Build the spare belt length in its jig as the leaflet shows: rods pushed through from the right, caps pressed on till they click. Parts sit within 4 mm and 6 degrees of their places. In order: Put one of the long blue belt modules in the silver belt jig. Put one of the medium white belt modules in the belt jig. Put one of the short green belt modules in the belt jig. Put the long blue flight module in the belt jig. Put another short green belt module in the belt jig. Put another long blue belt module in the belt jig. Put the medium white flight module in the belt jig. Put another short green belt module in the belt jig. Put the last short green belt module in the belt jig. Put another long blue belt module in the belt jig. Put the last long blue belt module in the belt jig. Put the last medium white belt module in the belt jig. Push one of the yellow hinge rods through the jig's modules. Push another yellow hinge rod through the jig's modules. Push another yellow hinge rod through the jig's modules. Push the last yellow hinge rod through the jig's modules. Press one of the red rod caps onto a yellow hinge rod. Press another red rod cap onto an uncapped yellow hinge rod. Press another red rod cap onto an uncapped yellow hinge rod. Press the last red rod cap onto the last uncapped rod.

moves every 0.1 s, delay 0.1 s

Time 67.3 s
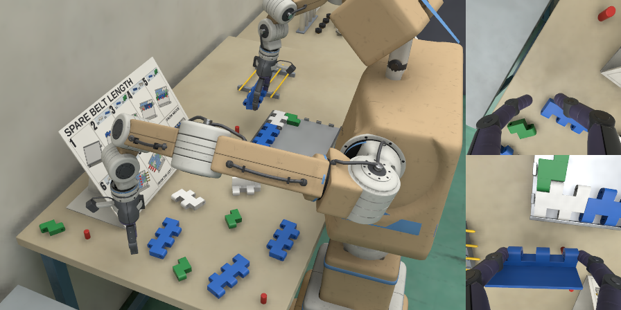C538 R519714599490599505464501407092t500445646i500554647e575629613 L438726458499600499479501598029t500523646i500477646e483638430

R501498499 L493517495501496501500e501522511
L496509496e501514509
L500505497e501509507
L502501498500500500500e501504505
hold
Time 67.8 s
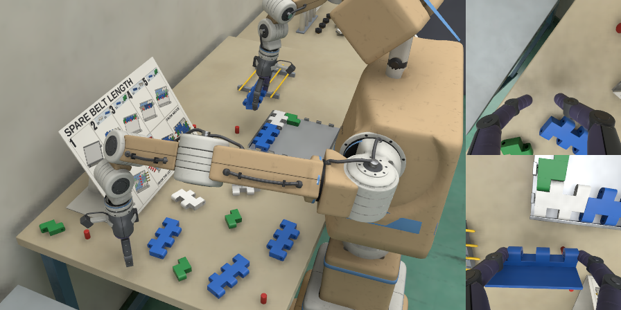C538 R519714600490599505464501407092t500445646i500554647e575629613 L434733457499600500474500596029t500523646i500477646e483646434

hold
hold
hold
hold
L502499497
hold
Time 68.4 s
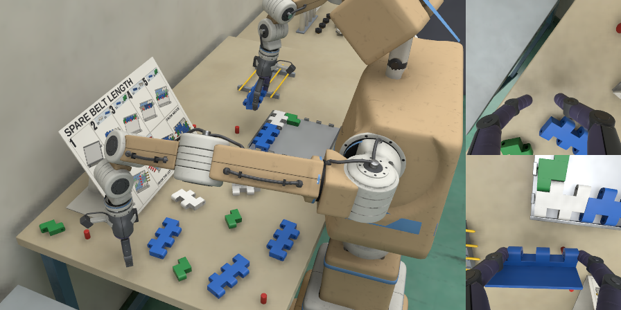C538 R519714600490599505464501407092t500445646i500554647e575629614 L434733457499600500474500596029t500523646i500477646e483646434

L503499497
hold
hold
hold
L502498497
L503498496500499500500 B500500498
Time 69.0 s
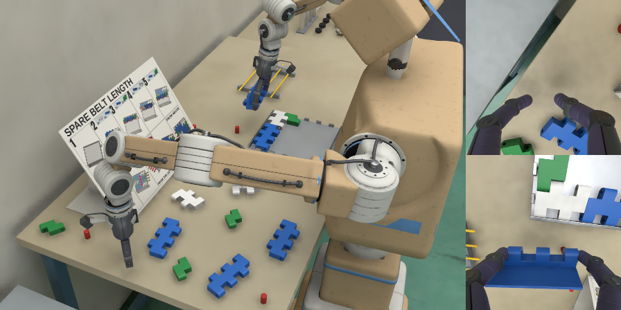C538 R519714600490599505464501407092t500445646i500554647e575629613 L434733456499600500473500596029t500523646i500477646e483646433

L503499494 B500500496
L503499493500499500500 B500500495
L503499491500499500500 B500500494
L504499490500498500500 B500500492
L505499489500498500500 B500501490
